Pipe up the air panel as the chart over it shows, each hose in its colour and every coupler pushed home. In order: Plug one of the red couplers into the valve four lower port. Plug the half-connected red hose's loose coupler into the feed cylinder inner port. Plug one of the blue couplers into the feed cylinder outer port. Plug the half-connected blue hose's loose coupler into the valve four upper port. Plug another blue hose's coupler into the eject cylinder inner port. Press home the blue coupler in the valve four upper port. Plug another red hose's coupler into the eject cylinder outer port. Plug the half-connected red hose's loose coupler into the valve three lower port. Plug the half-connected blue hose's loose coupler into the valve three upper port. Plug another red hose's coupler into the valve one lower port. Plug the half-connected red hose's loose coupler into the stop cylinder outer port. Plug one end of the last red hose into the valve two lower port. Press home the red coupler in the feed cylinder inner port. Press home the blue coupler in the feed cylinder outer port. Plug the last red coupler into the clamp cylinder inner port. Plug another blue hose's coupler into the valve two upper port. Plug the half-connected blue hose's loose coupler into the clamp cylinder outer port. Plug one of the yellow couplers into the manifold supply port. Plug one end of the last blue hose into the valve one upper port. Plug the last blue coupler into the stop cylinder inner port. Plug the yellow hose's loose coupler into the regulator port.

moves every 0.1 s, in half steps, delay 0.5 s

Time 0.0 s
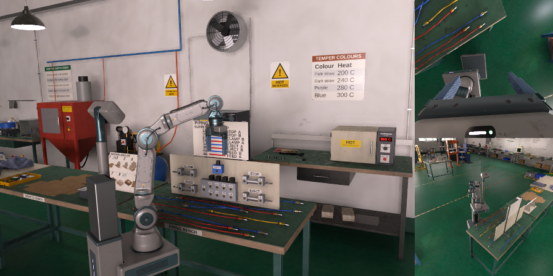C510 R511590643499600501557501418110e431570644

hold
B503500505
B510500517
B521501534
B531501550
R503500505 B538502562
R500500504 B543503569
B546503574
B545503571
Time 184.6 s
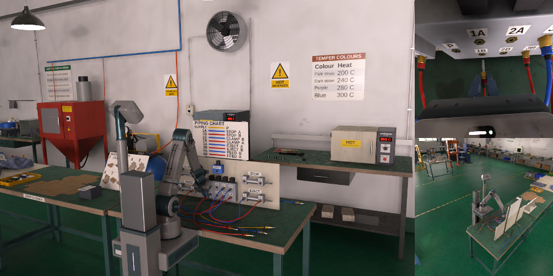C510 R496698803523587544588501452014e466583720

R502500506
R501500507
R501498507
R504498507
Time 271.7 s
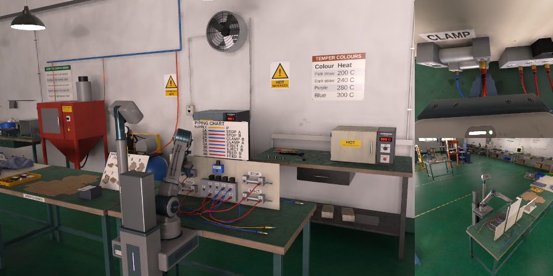C510 R467669825524588542586500450010e466584722

R506500513
R502500506
R499500498
R496500493502500499490
R496500493
R495500494500500500500
R497500497
hold
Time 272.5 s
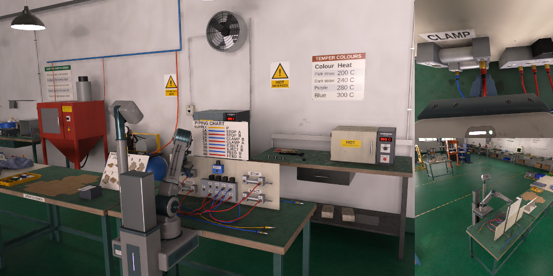C510 R467669825524587542586500450010e465583722

R496498495
R495498494
R495498494
R496498493
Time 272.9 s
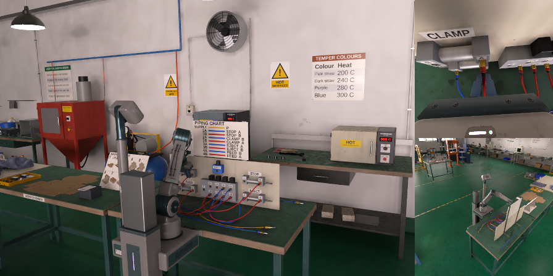C510 R467669825525587543586500449007e465582720

hold
R496498495
hold
hold
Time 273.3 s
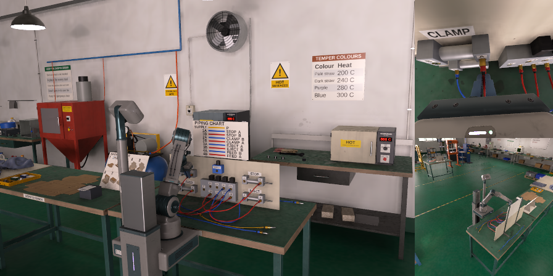C510 R466669824525587543586500450006e464582720

R496496498500500500521
R497496500
hold
hold
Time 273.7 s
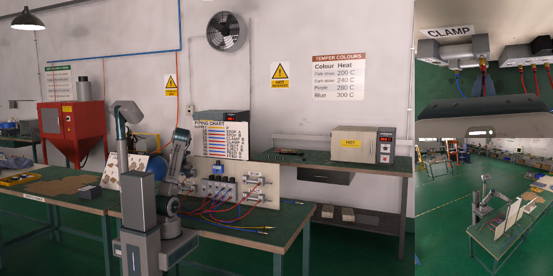C510 R466669824525587543586500450006e464582720

R503500500
hold
hold
hold
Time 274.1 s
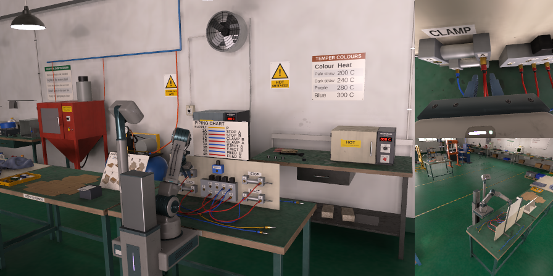C510 R465668824525586544586500450027e464582720

R499486496
R498472488
R504454473500504500500
R514448457500510500500
R524444435500516500500
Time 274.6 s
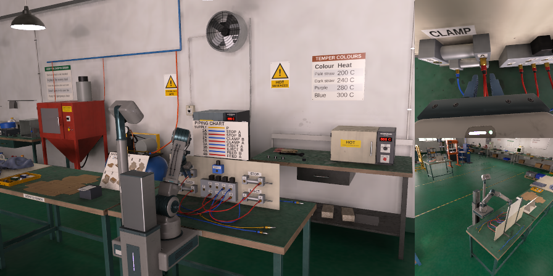C510 R465668824525587543586500450027e464582720

R531448416500520500500
R533456406500524500500
R535466405498526501504
R542476404498526501500
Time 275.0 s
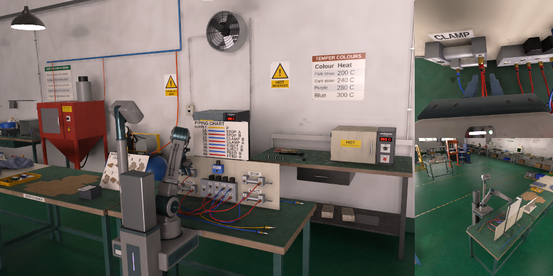C510 R466662820526587543585501448027e463580716

R548484402500528500500
R551490402499528498500
R549492403497528500500
R552494404498528501500
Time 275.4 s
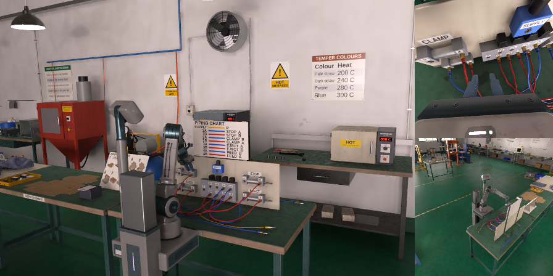C510 R472652803532586539577501436027e455573700

R553496405500528500500
R557502410500528500500
R560508416500528500500e465504480
R565508416499528498500
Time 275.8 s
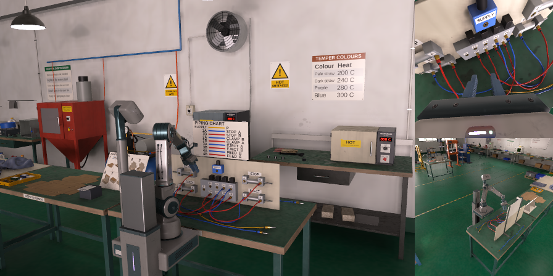C510 R482648783539586532563501422031e443570685

R567508415497530500504
R568506413498528501500
R570508412500528500500
R571510414499528498500
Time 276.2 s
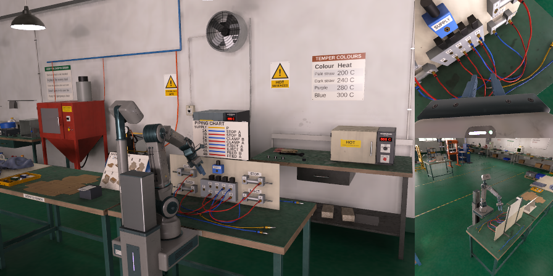C510 R493648763544587524546501411031e434570675

R572512418499528498500
R575514421500528500500
R572516421500528500500
R573518425499526498500
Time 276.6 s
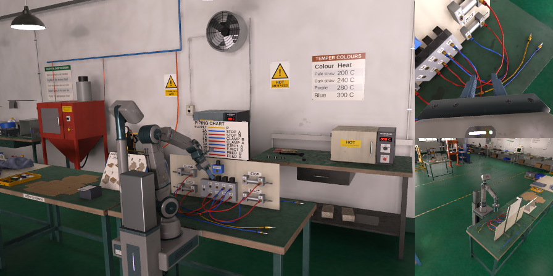C510 R507650746547587514527501404035e429570672

R574520430499526498500
R572524431500526500500
R571524429500526500500
R574526427499526498500
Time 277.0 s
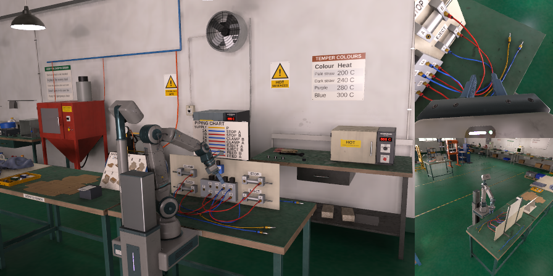C510 R522652728549587504507501400035e430570673

R576530425499526498500
R576534425500526500500
R571536429500526500500
R568542435500524497500
